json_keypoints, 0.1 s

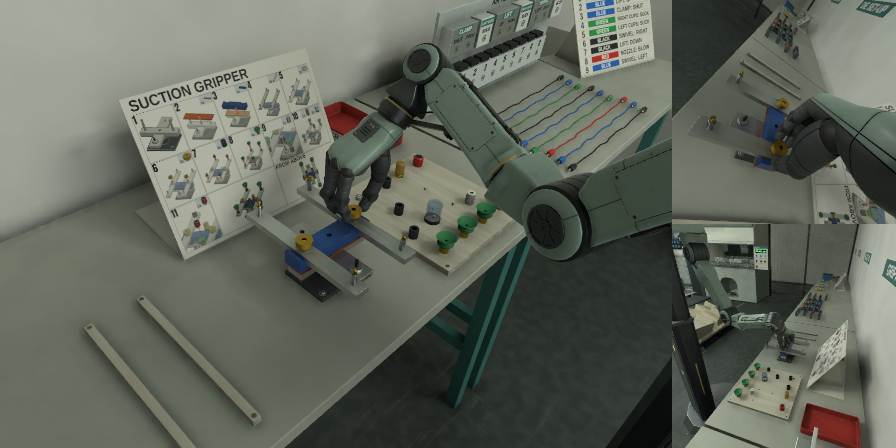R 277 -538 107, 5 -2 -100, 98 17 4, 23, tips 19 34 149, 31 77 150, 9 76 150, -13 48 79. Base. Camera 611 143 669, -32 -71 -62, -93 36 6
{"arm": {"points": [271.6, -535.5, 227.3, 255.9, -541.9, 106.6, 298.4, -534.5, 108.4], "thumb": [19.2, 34.0, 148.8], "index": [31.1, 76.7, 150.4], "middle": [8.6, 75.8, 149.9], "ring": [-13.2, 48.1, 79.4]}, "base": [0.0, 0.0, 0.000]}

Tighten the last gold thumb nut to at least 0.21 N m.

{"arm": {"points": [271.8, -532.0, 228.1, 263.2, -534.2, 107.7, 289.0, -539.3, 108.8], "thumb": [20.7, 45.1, 145.8], "index": [30.4, 71.5, 149.1], "middle": [8.0, 72.6, 147.9], "ring": [-13.2, 48.1, 75.4]}}
